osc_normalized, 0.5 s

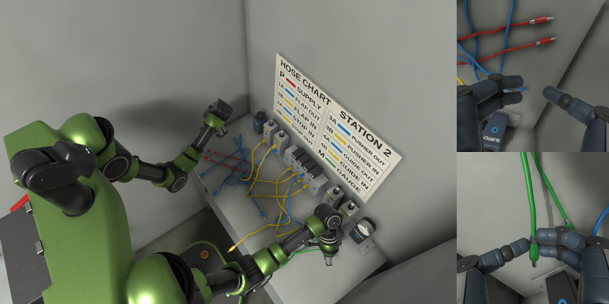R 581 -296 49, 7 0 -100, 50 87 3, 7, tips 0 -12 128, 12 12 130, -12 13 130. L 514 399 134, 0 0 -100, -26 97 0, 24, tips 0 21 130, 12 -20 131, -12 -20 131. Base. Camera 212 -380 1277, 22 48 -85, 83 -54 -10

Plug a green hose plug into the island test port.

[0.069, 0.244, 0.203, -0.030, -0.112, 0.215, 1.00, 0.000, 0.000, 0.000, 0.000, 0.000, 0.000, 0.000, 0.000, 0.000, 0.000, 0.000, 0.000, 0.000, 0.000, 0.000, 0.62, 0.000, 0.000, 0.000, 0.000, 0.000, 0.000, 0.000, 0.000, 0.000, 0.000, 0.000, 0.000]
